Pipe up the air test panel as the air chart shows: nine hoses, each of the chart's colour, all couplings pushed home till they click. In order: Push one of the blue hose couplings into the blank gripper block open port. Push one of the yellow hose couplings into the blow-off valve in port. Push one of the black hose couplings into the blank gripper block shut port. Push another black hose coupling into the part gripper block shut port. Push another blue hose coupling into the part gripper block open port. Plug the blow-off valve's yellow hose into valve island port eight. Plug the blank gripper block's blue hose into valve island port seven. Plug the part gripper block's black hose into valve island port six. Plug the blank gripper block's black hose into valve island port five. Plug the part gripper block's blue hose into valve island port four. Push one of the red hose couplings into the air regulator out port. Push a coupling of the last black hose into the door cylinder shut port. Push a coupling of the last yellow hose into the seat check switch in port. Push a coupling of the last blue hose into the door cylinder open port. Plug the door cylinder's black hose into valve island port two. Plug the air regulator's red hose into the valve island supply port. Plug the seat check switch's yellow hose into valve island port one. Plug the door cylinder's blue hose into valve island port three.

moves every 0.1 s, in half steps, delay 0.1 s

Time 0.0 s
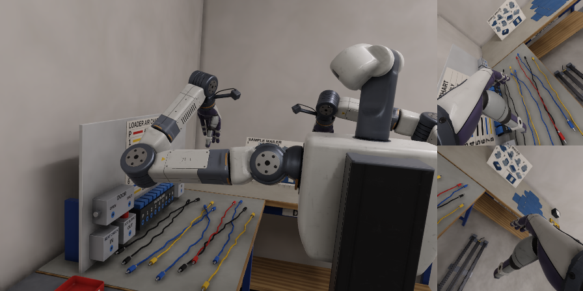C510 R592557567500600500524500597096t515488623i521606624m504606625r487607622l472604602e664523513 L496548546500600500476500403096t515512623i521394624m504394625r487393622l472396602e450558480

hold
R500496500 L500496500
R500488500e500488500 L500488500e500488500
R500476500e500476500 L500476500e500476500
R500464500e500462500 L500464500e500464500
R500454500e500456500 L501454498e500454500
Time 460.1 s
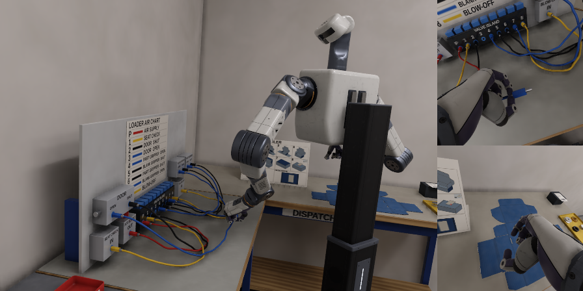C510 R660589722477593528577500563019t517523606i517570607m506544575r490540566l479539559e708567635 L523635585507593535598499482000t520461606i522448607m507455563r490457556l478458551e524544498

hold
Lt500491496
hold
L492486501500494500500
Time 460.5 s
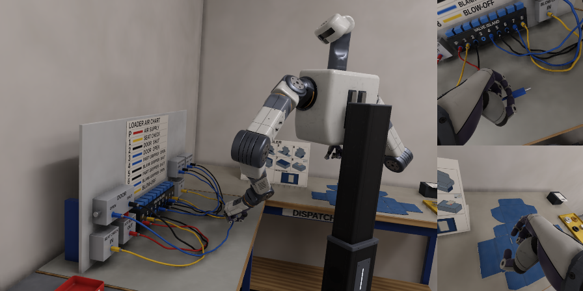C510 R660589722477593528577500563019t517523606i517570607m506544575r490540566l479539559e708567635 L523635585507593535598500482000t519461606i521447607m507455563r490457556l478458551e524544498

L479460503500484500500t500491495i500508495
L457446507500468500500
L433452510500446500500
L416466511500432500500t501490495i502509495e520546520
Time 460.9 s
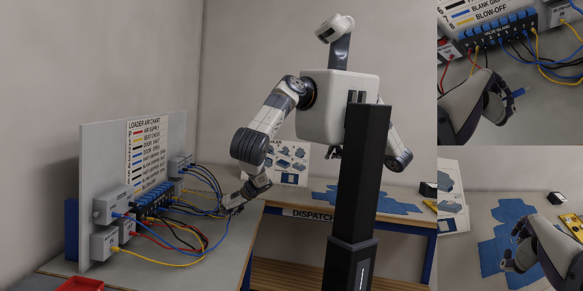C510 R660589722477593528577500563019t517523606i517570607m506544575r490540566l479539559e708567635 L517628586502593536600499497000t518461606i519447608m507455563r490457556l478458551e523542498

L410476511500426500500t501488493i502511493e525564532
L410484509500426500500t502486492i503513492e525572544
L408492504500426500500t502485490i503514490e527576554
L409498497501428498500t502483489i503516489e521572561
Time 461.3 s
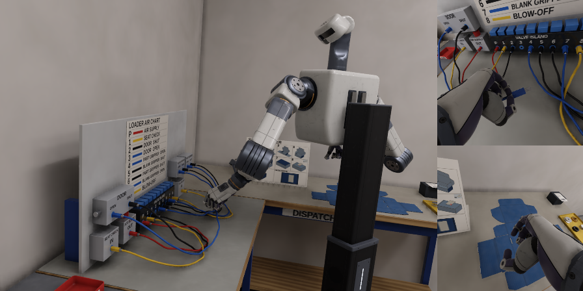C510 R660589722477593528577500563019t517523606i517570607m506544575r490540566l479539559e708568635 L498623588484593532589499546000t518461606i519447608m507455563r490457556l478458551e528553503

L410502493501428498500t503481488i504517488e514568569
L404506490501426498500t502483489i503516489e505564579
L396508494501426498500i504516488e492560594
L390520501503432500500t503482488i504517488e478550603
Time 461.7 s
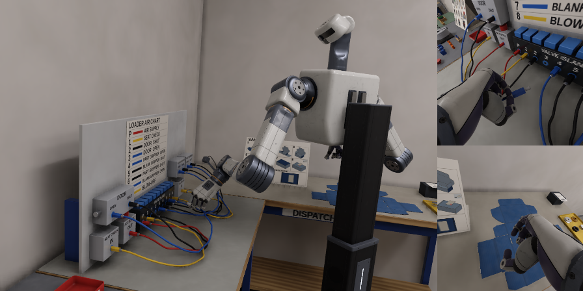C510 R660589722477593528577500563019t517523606i517570607m506544575r490540566l479539559e708568635 L479624586472593522555497583000t518460606i519447608m507455563r490457556l478458551e531567516

L387540510502442501500e467540610
L404552512500462503500
L435550510499482502500
L470534503
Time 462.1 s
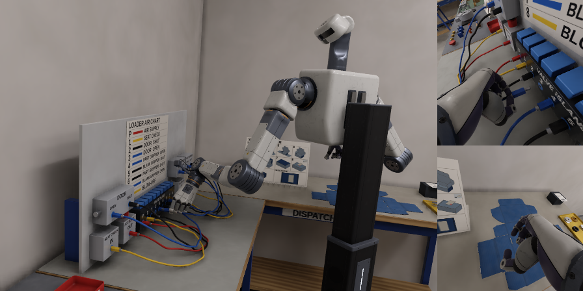C510 R660589723477593528577500563019t517523606i517570607m506544575r490540566l479539559e708567635 L458632588465593512523496597000t518460606i519447608m507455563r490457556l478458551e526575537

L492516501
hold
Lt502486491i503514491
Lt501490494i502510494m500499499r500499499l500499499
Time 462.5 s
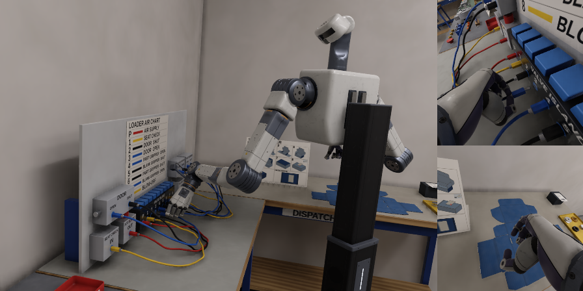C510 R660589722477593528577500563019t517523606i517570607m506544575r490540566l479539559e708567635 L456635588465593512523496597000t518460606i519447608m507455563r490457556l478458551e525576541

Lt501492495i502508495
hold
hold
Lm500500501l500501501
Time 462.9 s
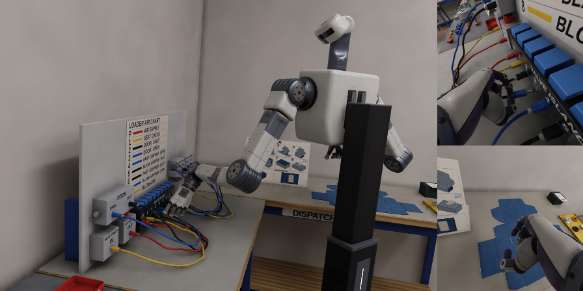C510 R660589722477593528577500563019t517523606i517570607m506544575r490540566l479539559e708567635 L456635588465593512523496597000t520461606i523448607m507454562r490456555l478457550e525576541

L498500499r500500501
L496502499500494500500
L493504496500490500500l501500500
L494504498500490500500
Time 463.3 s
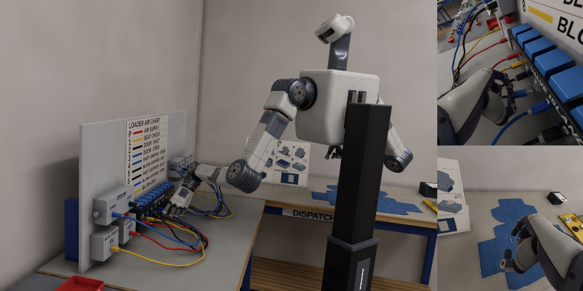C510 R660589722477593528577500563019t517523606i517570607m506544575r490540566l479539559e708567635 L456636588465593511520496598000t520461606i523448607m507454563r490457556l478458551e525576541

L495504496500490500500
L497502497
hold
L500500500
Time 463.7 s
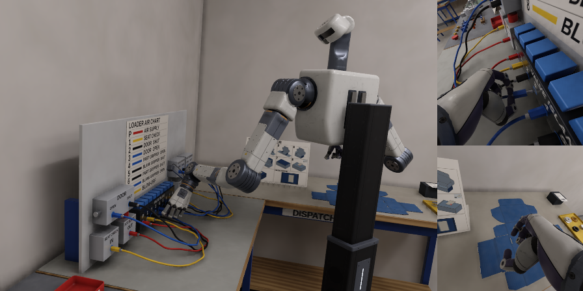C510 R660589722477593528577500563019t517523606i517570607m506544575r490540566l479539559e708567635 L455636587464593509515496599000t520461606i523448607m507454563r490456556l478458551e525576544

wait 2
L499502502
L497504500
L494504500
L493502502
L490500505
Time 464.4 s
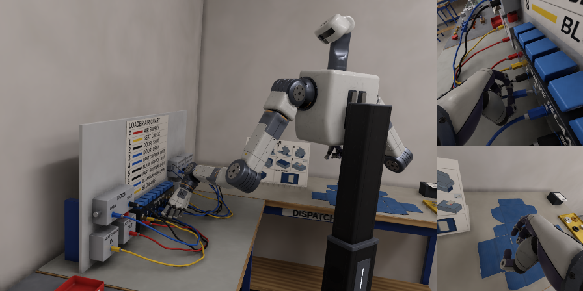C510 R660589722477593528577500563019t517523606i517570607m506544575r490540566l479539559e708567635 L454637587464593509515497599000t520461606i523448607m507454563r490456556l478458551e524576544

L490500505
L492498506
L494496510t499490495i498508496
Lt499489493i498510494
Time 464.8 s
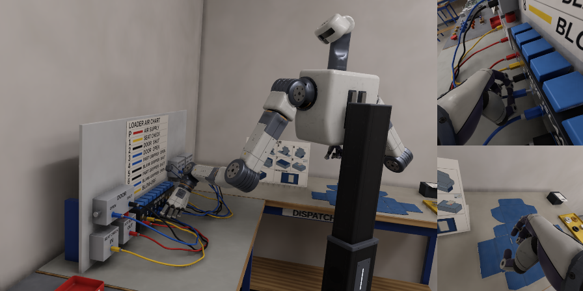C510 R660589722477593528577500563019t517523606i517570607m506544575r490540566l479539559e708567635 L453637588464593509515496599000t520460606i523448607m507454563r490456556l478458551e524576545

Lt500487492i498511493
Lt499485491i498512492
Lt501489494i501510494m500500499r500500499
Lt501492496i501507496
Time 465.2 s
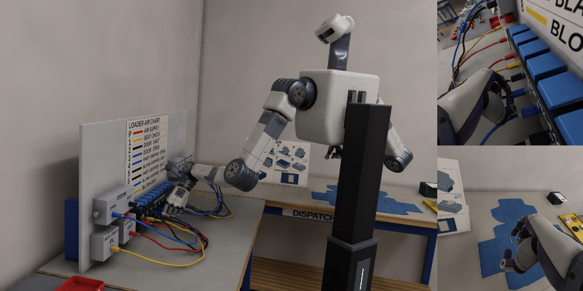C510 R660589722477593528577500563019t517523606i517570607m506544575r490540566l479539559e708567635 L452636589464593509515496599000t518459605i520448607m507454563r490456556l478458551e523576546

hold
L500500500
L496498505t501490494i502510494m500500501
L491494508t501492496i502508496
